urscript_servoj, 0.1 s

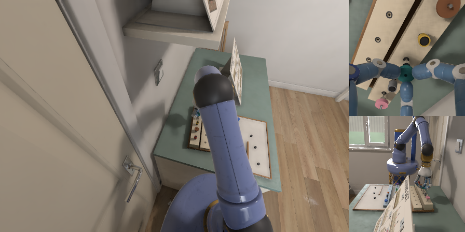R joints -38 48 -26 88 25 51 -93, 553 185 98, 0 0 -100, -10 99 0, 18, tips 0 -18 133, 14 8 133, -15 8 133. Torso joints 587. Base. Camera 11 172 782, 57 17 -80, 28 -96 0
servoj([-0.6648, 0.8348, -0.4607, 1.5272, 0.4413, 0.8854, -1.6197])
rq_move(222)
set_thumb([0.000, -0.018, 0.133])
set_index([0.014, 0.008, 0.133])
set_middle([-0.015, 0.008, 0.133])
set_torso([0.587])
set_base([0.000, 0.000, 0.0000])

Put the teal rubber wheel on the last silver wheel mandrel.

servoj([-0.6654, 0.8391, -0.4584, 1.5266, 0.4425, 0.8812, -1.6184])
rq_move(249)
set_thumb([0.000, -0.016, 0.131])
set_index([0.010, 0.006, 0.130])
set_middle([-0.011, 0.006, 0.130])
